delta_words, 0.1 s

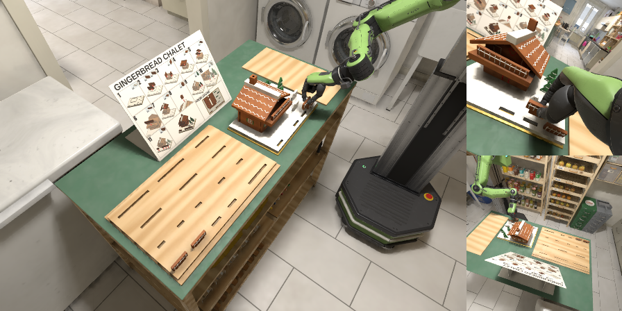R 274 744 859, -21 98 -4, -79 -15 60, 0, tips 16 37 124, 16 55 125, 7 45 63, -11 43 55. Base. Camera 836, -1 78 62, 100 1 0

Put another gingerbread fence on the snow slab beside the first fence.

R down 21 tipaway 0t502509497i502491497m500500501r500500500 B500500500
